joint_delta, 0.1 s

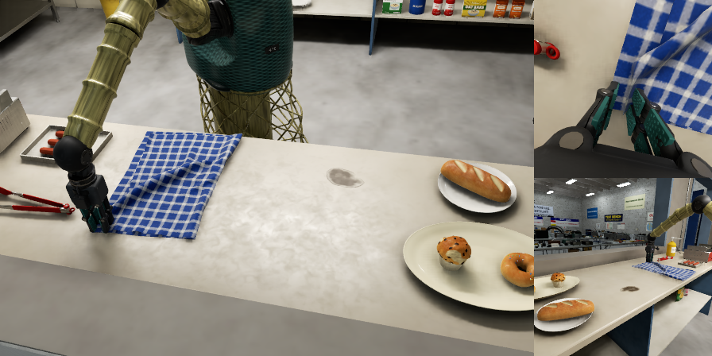R joints 134 27 -41 75 16 -56 -17, 662 -815 21, 0 -1 -100, 62 78 0, 25. Torso joints 549. Camera 1691 -840 940, -67 35 -66, 51 86 -6

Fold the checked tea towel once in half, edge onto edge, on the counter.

R502505498498498500497513
